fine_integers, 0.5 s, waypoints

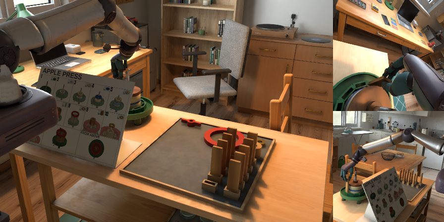R 758 139 166, 2 0 -100, 49 87 1, 7, tips 15 34 125, 24 55 126, 6 57 125, -10 40 64, -21 39 57. Base. Camera -425 -663 651, 82 39 -41, 43 -90 1
75841,13913,16608,7831,30234,28,724,1487,3350,12469,2385,5459,12572,629,5688,12546,-969,4031,6380,-2089,3935,5739,0,0,0

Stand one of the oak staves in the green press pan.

75823,13922,16513,7829,30237,25,2394,1460,2500,12489,2389,6781,12576,630,6706,12541,-969,4031,6480,-2089,3935,5839,-50,-44,0
